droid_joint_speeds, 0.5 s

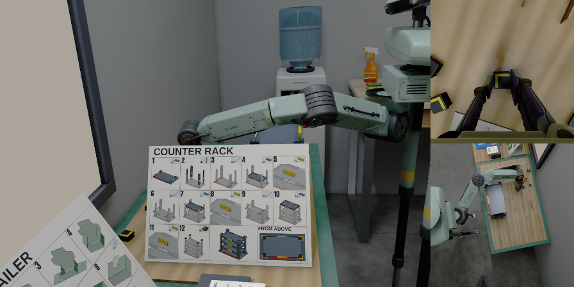R joints -52 114 120 66 43 70 70, 829 215 33, 8 -19 -98, -93 -36 -1, 33. Torso joints 615. Base. Camera 509 1315 627, 20 -92 -33, -98 -19 -7

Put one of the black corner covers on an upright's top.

[-0.30, -0.01, -0.56, 0.14, 0.30, 0.31, -0.49, 0.99, 0.002, 0.000, 0.000, 0.000]
